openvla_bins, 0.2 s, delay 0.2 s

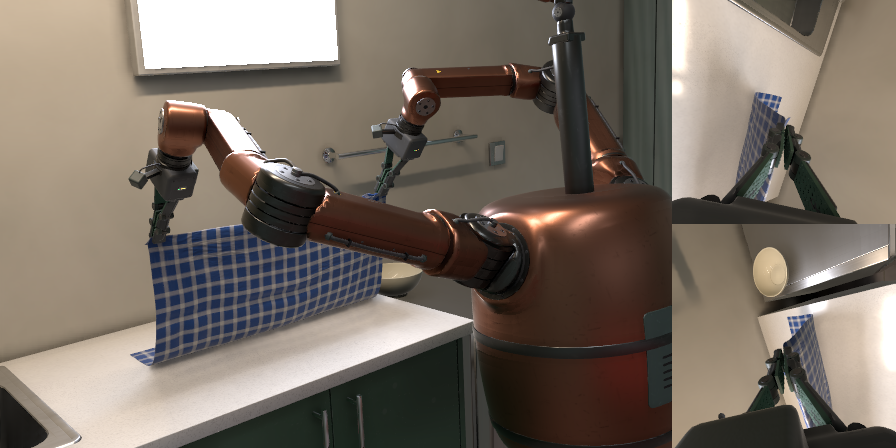R 117 -92 1866, -30 75 59, 55 64 -53, 2. L -359 17 1495, -30 75 59, -56 -64 53, 2. Camera 1494, -7 -98 -19

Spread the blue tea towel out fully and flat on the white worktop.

150 161 110 109 132 112 9 150 160 109 109 132 113 0
